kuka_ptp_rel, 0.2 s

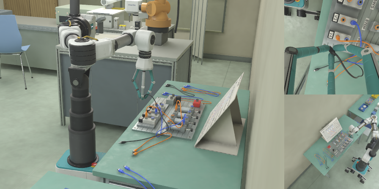R joints 93 65 -89 140 92 -91 96, 410 -229 167, -2 0 -100, 93 -37 -2, 10, tips 0 -12 198, 9 5 200, -10 5 199. Torso joints 343. Base. Camera 688 -1800 787, -16 92 -36, 98 19 3

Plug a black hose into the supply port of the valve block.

PTP_REL {A1 -0.60, A2 -7.61, A3 -0.69, A4 0.34, A5 -4.40, A6 -0.56, A7 7.94}
GRIP(0.0)
SET_index({index_x -0.4, index_y 1.1, index_z -0.8})
SET_middle({middle_x 1.0, middle_y -0.2, middle_z -1.0})
SET_torso({t1 1.3})
